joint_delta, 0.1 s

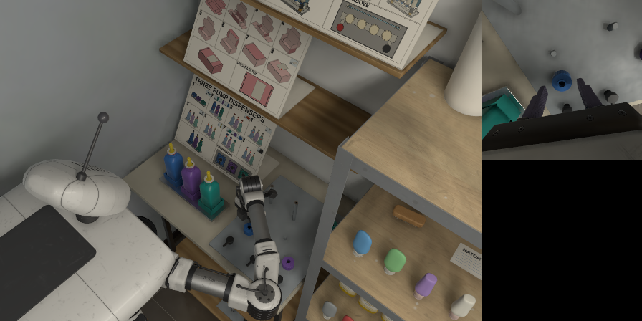R joints 72 86 -90 124 -93 92 -118, 632 -67 56, -1 1 -100, -17 -99 0, 58. Torso joints 591. Base. Camera 5 -603 1423, 46 43 -78, 67 -74 -1

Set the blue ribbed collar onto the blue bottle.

R500498496501495497502500
